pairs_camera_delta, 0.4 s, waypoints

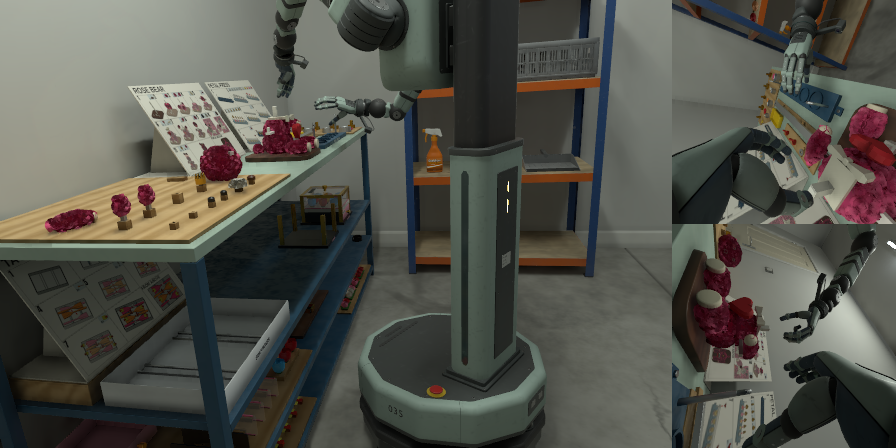R -42 -397 1806, -87 36 34, -48 -44 -76, 81, tips 13 -11 103, 18 89 104, 3 89 105, -11 90 102. L -177 -431 1639, -33 88 35, -23 28 -93, 46, tips 12 -10 105, 20 -69 105, 5 -69 105, -8 -34 55. Base. Camera 1026, -7 -96 -28

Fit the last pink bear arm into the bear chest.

R: position x=+0 y=+0 z=+0 rotation rx=+0.1 ry=+0.0 rz=-0.1 thumb thumb_x=+0 thumb_y=+0 thumb_z=+0 index index_x=+0 index_y=+0 index_z=+0 middle middle_x=+0 middle_y=+0 middle_z=+0 ring ring_x=+0 ring_y=+0 ring_z=+0 | L: position x=-62 y=+46 z=-135 rotation rx=-0.3 ry=-4.4 rz=-1.6 grip=+1 thumb thumb_x=+0 thumb_y=+0 thumb_z=+0 index index_x=+0 index_y=+0 index_z=+0 middle middle_x=+0 middle_y=+0 middle_z=+0 ring ring_x=+0 ring_y=+0 ring_z=+0 | base forward=+0 left=+0 turn_left=+0.0
